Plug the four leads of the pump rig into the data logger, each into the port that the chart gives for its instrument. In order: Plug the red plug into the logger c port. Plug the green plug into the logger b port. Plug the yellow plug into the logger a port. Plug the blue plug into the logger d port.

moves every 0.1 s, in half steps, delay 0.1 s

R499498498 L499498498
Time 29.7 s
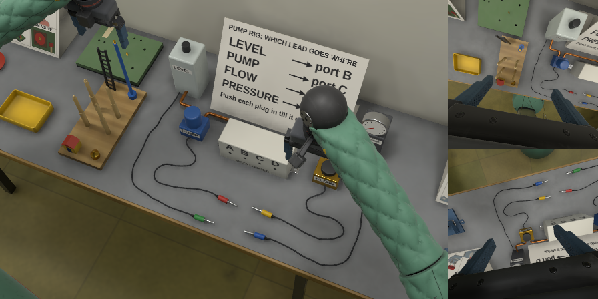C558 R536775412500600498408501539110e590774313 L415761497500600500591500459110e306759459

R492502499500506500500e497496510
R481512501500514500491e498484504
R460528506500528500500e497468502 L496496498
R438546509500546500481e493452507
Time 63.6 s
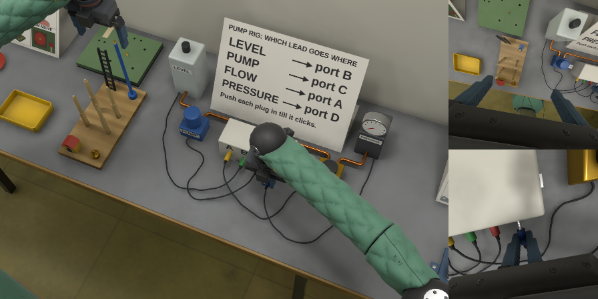C558 R512838435501600502591500459013e584777331 L415761497500600500591500459110e306759459

R503496508
R503496508
R503496508
R504496509
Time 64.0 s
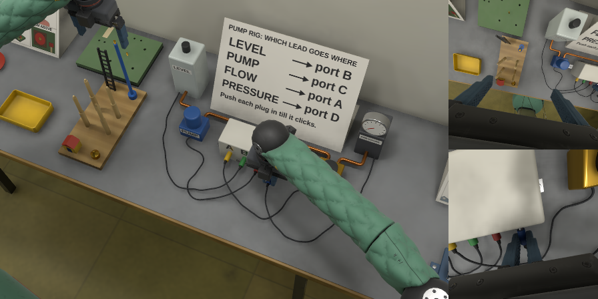C558 R513838437500600502591501459013e584777332 L415761497500600500591500459110e306759459

R504496512
R505496511
R505498511e495498513
R506498513
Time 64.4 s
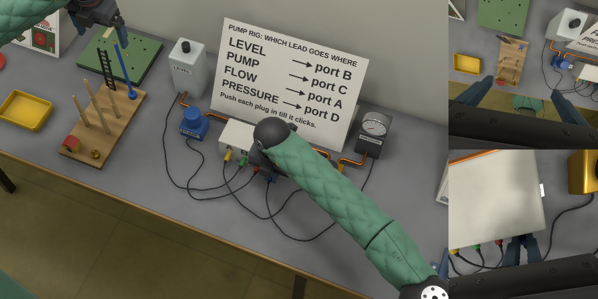C558 R514838439499600502591501459013e584777333 L415761497500600500591500459110e306759459

R508496514
R508496514502500499500
R506496513
hold
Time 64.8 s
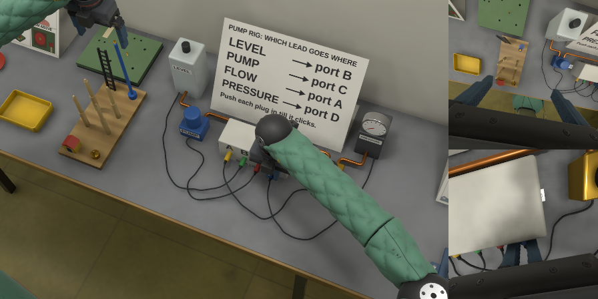C558 R515838441499600501592501460013e583776334 L415761497500600500591500459110e306759459

hold
R501496502
R499496498502500499515
hold
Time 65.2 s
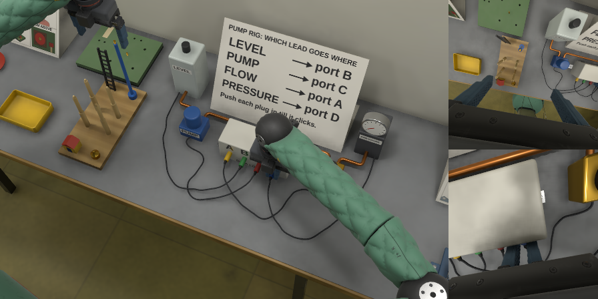C558 R515838442500600501592501460013e583776335 L415761497500600500591500459110e306759459

hold
hold
R499494496
R499480496
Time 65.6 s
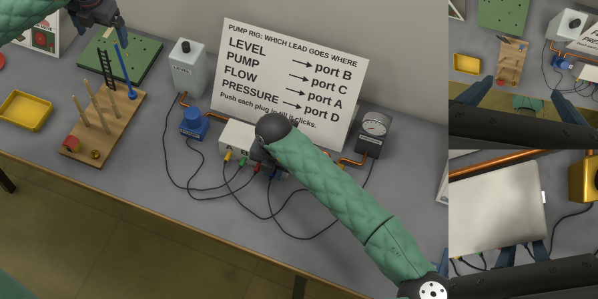C558 R515838442500600502592501460028e583776335 L415761497500600500591500459110e306759459

R498460494500500500512
R496426481
R495400465500500500540
R494396440500500500540e509458464
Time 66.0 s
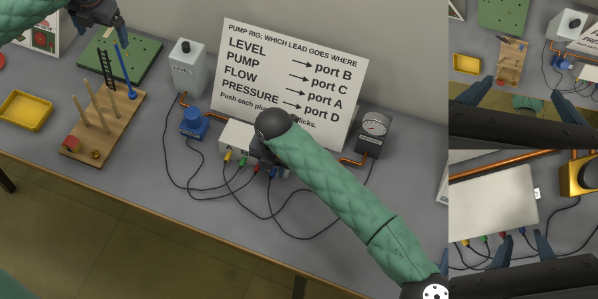C558 R514827439500600502591501460049e583773333 L415761497500600500591500459110e306759459

R494406419500500500540
R497426409500500500530
R499446415
R502466437
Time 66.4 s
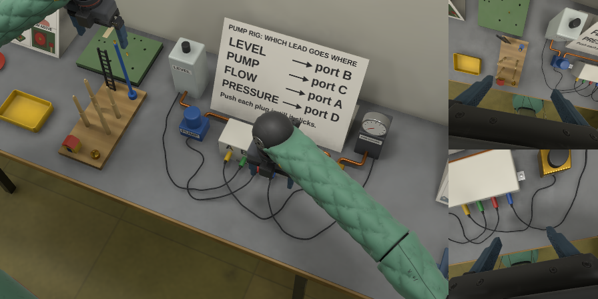C558 R513808420500600503592501460107e587765318 L415761497500600500591500459110e306759459

R501480460
R501490480
hold
hold
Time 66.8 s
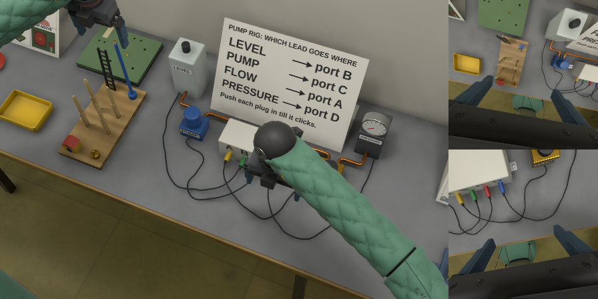C558 R514805415500600502592501460110e588764313 L415761497500600500591500459110e306759459

hold
hold
hold
hold
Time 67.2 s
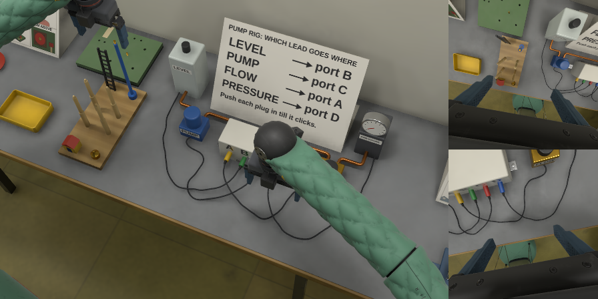C558 R514805415500600502592501460110e588764313 L415761497500600500591500459110e306759459

hold
hold
hold
